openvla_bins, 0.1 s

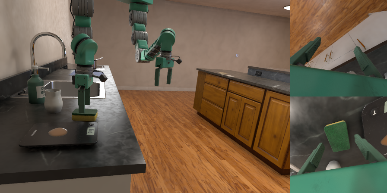R -253 41 795, -8 96 25, 8 26 -96, 93. L 100 -77 1063, -7 97 25, -65 14 -75, 104. Base. Camera 1219, 7 -97 -25

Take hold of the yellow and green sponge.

128 134 129 127 128 129 195 128 128 128 128 128 128 255 128 128 128
